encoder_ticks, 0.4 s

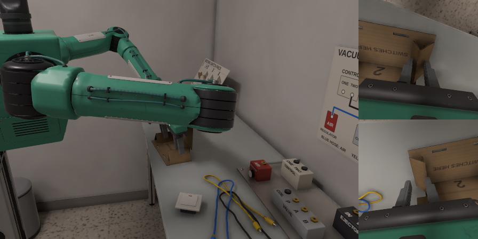R joints 85 31 -103 112 -109 77 -90, 516 -80 59, 15 0 -99, 9 100 2, 29. L joints 97 30 -121 112 75 -60 81, 532 111 38, 17 -3 -98, 9 100 -1, 24. Torso joints 683. Base. Camera 117 -922 541, 40 84 -36, 91 -42 1
3015,2395,881,3328,809,2922,1029,29,3154,2391,671,3318,2896,1370,2971,24,683,0,0,2048

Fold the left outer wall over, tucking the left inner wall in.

3010,2389,874,3319,804,2923,1029,29,3150,2392,664,3313,2887,1370,2970,18,682,0,0,2048
